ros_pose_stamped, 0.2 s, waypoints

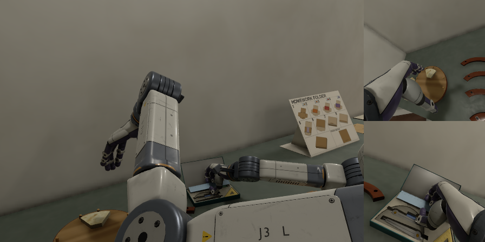R 616 -369 782, 46 -1 -89, 68 -64 36, 11, tips 18 28 106, 17 64 108, 6 43 69, -10 41 61, -21 40 55. L 649 6 1016, 0 0 -100, -100 0 0, 96, tips 15 12 123, 21 -106 124, 4 -106 125, -13 -107 122, -28 -104 102. Base. Camera 232 476 1296, 48 -84 -26, -87 -49 -4
right_pose: {position: {x: 0.6160, y: -0.3687, z: 0.7822}, orientation: {x: 0.879, y: 0.414, z: 0.213, w: 0.105}}
right_gripper: {position: 0.0111}
right_thumb: {thumb_x: 0.0178, thumb_y: 0.0278, thumb_z: 0.1064}
right_index: {index_x: 0.0175, index_y: 0.0643, index_z: 0.1081}
right_middle: {middle_x: 0.0064, middle_y: 0.0435, middle_z: 0.0688}
right_ring: {ring_x: -0.0096, ring_y: 0.0412, ring_z: 0.0611}
right_little: {little_x: -0.0210, little_y: 0.0402, little_z: 0.0552}
left_pose: {position: {x: 0.6490, y: 0.0056, z: 1.0164}, orientation: {x: 0.707, y: -0.707, z: 0.000, w: 0.000}}
left_gripper: {position: 0.0960}
left_thumb: {thumb_x: 0.0150, thumb_y: 0.0120, thumb_z: 0.1231}
left_index: {index_x: 0.0211, index_y: -0.1056, index_z: 0.1242}
left_middle: {middle_x: 0.0040, middle_y: -0.1062, middle_z: 0.1253}
left_ring: {ring_x: -0.0126, ring_y: -0.1069, ring_z: 0.1215}
left_little: {little_x: -0.0282, little_y: -0.1044, little_z: 0.1022}
base: {forward: 0.0000, left: 0.0000, turn_left: 0.000}

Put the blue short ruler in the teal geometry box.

right_pose: {position: {x: 0.6156, y: -0.3690, z: 0.7824}, orientation: {x: 0.881, y: 0.408, z: 0.212, w: 0.106}}
right_gripper: {position: 0.0093}
right_thumb: {thumb_x: 0.0168, thumb_y: 0.0278, thumb_z: 0.1064}
right_index: {index_x: 0.0175, index_y: 0.0623, index_z: 0.1071}
right_middle: {middle_x: 0.0064, middle_y: 0.0435, middle_z: 0.0692}
right_ring: {ring_x: -0.0097, ring_y: 0.0409, ring_z: 0.0612}
right_little: {little_x: -0.0206, little_y: 0.0402, little_z: 0.0551}
left_pose: {position: {x: 0.6486, y: 0.0056, z: 1.0165}, orientation: {x: 0.707, y: -0.707, z: 0.000, w: 0.000}}
base: {forward: -0.0001, left: -0.0003, turn_left: 0.001}
